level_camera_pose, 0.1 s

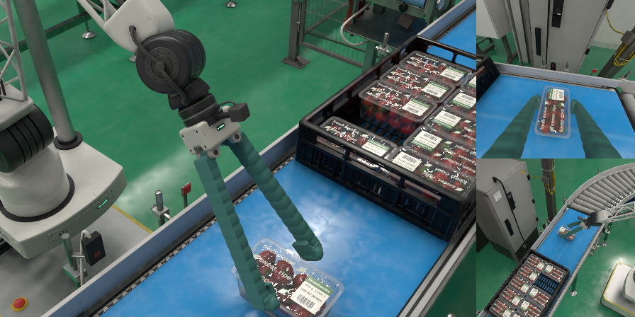R 76 750 513, 45 78 -42, -63 -6 -78, 111. Camera 856, -1 68 73, 100 1 0
R519687378545578458437494422111

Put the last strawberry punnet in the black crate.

R519688378545579458437494422098
